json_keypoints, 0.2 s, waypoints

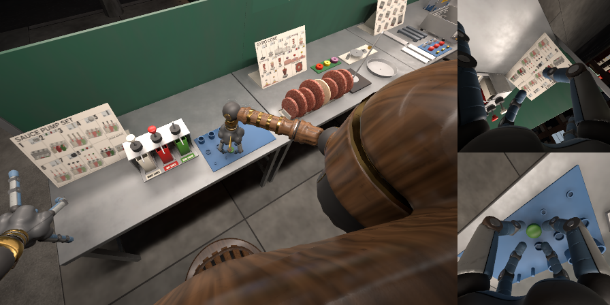R 602 -324 861, 0 0 -100, 98 21 0, 54, tips 0 -37 179, 37 0 179, 0 37 178, -37 0 179. L 570 439 1082, 75 2 -66, -3 100 0, 57, tips 0 39 179, 146 0 158, 0 -38 179, -145 0 158. Base. Camera 94 -32 1773, 45 -25 -86, -48 -88 0
{"right": {"points": [601.5, -323.9, 981.4, 565.4, -331.5, 861.4, 638.0, -316.0, 861.5], "thumb": [0.0, -36.9, 178.7], "index": [36.8, 0.3, 179.0], "middle": [0.2, 36.9, 178.5], "ring": [-37.0, -0.4, 178.7]}, "left": {"points": [479.5, 436.9, 1161.1, 568.7, 477.8, 1082.0, 570.8, 400.6, 1082.1], "thumb": [0.0, 38.6, 178.5], "index": [145.9, 0.0, 157.7], "middle": [-0.5, -38.2, 178.8], "ring": [-145.2, 0.0, 158.4]}, "base": [0.0, 0.0, 0.000]}

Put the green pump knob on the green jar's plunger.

{"right": {"points": [601.6, -325.0, 962.8, 569.1, -332.2, 842.8, 634.3, -317.6, 842.9], "thumb": [0.0, -31.9, 178.7], "index": [31.8, 0.3, 179.0], "middle": [0.2, 32.9, 178.5], "ring": [-32.0, -0.4, 178.7]}, "left": {"points": [479.7, 437.1, 1160.9, 568.8, 478.2, 1081.8, 570.9, 400.5, 1081.9], "thumb": [0.0, 38.8, 178.6], "index": [145.9, 0.0, 157.9], "middle": [-0.4, -38.6, 178.9], "ring": [-146.5, 0.0, 157.9]}}
